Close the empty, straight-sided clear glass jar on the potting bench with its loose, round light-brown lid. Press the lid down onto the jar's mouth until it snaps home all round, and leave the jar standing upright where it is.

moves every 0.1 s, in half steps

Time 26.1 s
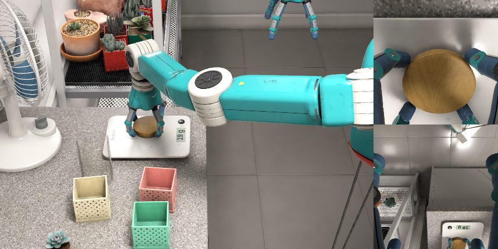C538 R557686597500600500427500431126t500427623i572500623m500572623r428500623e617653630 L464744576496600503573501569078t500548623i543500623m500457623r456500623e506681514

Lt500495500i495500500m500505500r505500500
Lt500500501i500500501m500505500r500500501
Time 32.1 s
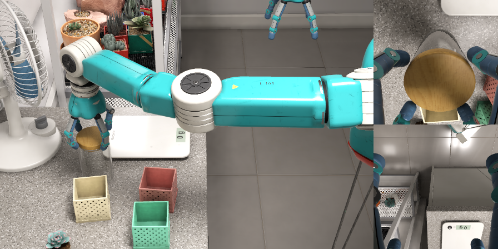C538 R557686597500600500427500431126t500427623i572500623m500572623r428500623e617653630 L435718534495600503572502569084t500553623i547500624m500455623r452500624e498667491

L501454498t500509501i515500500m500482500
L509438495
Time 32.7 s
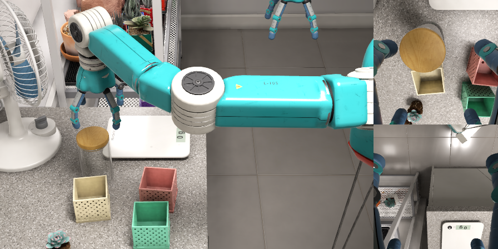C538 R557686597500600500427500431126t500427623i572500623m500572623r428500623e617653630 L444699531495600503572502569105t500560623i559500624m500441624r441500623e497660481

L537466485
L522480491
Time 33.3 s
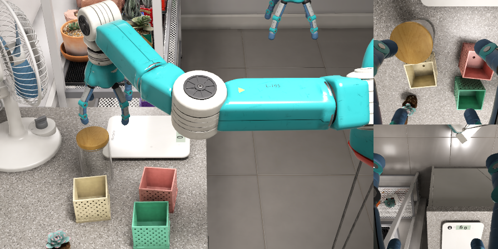C538 R557686597500600500427500431126t500427623i572500623m500572623r428500623e617653630 L448696529495600502572502569105t500560623i559500624m500441624r441500623e497658475

hold
hold
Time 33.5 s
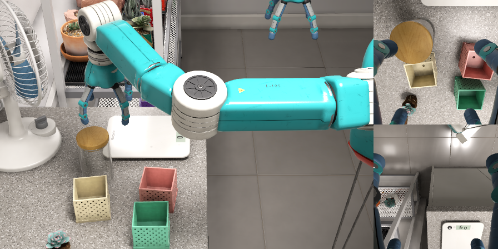C538 R557686597500600500427500431126t500427623i572500623m500572623r428500623e617653630 L448696529495600503572502569105t500560623i559500624m500441624r441500623e497658475

hold
hold
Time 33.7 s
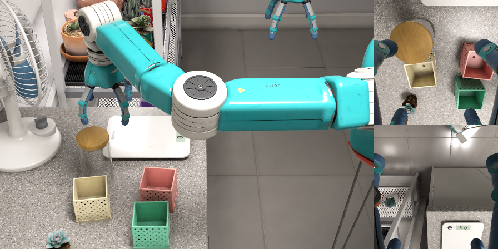C538 R557686597500600500427500431126t500427623i572500623m500572623r428500623e617653630 L448696529495600503572502569105t500560623i559500624m500441624r441500623e497658475

hold
hold
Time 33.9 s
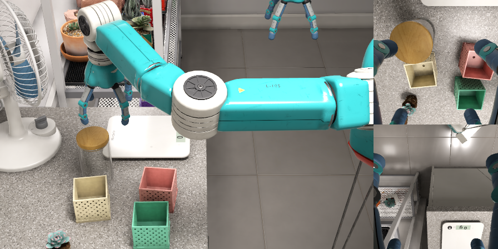C538 R557686597500600500427500431126t500427623i572500623m500572623r428500623e617653630 L448696529495600503572502569105t500560623i559500624m500441624r441500623e497658475

hold
hold
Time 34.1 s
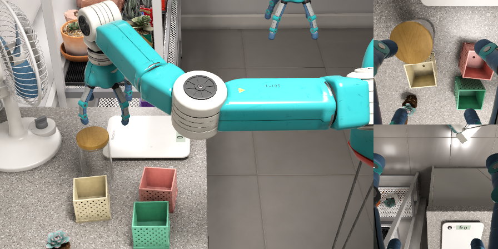C538 R557686597500600500427500431126t500427623i572500623m500572623r428500623e617653630 L448696529495600503572502569105t500560623i559500624m500441624r441500623e497658475

hold
hold
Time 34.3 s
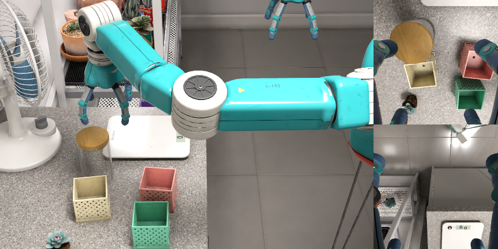C538 R557686597500600500427500431126t500427623i572500623m500572623r428500623e617653630 L448696529495600503572502569105t500560623i559500624m500441624r441500623e497658475

hold
hold
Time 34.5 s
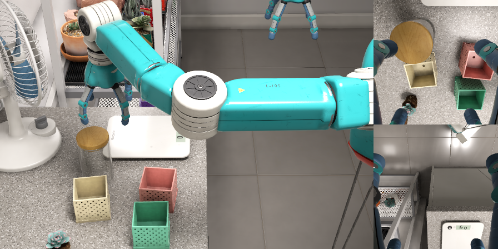C538 R557686597500600500427500431126t500427623i572500623m500572623r428500623e617653630 L448696529495600503572502569105t500560623i559500624m500441624r441500623e497658475

done
